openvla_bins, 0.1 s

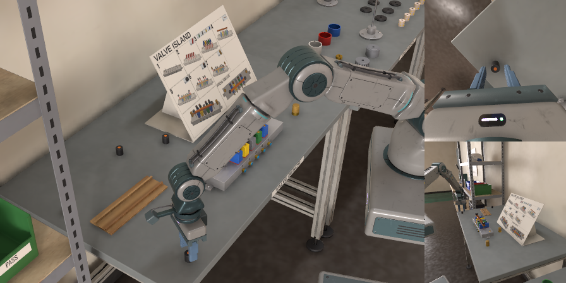R -58 266 1461, 0 79 62, -44 -55 70, 41. Base. Camera 1148, 0 -79 -62

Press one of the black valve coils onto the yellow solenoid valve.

128 131 131 128 128 128 96 128 128 128
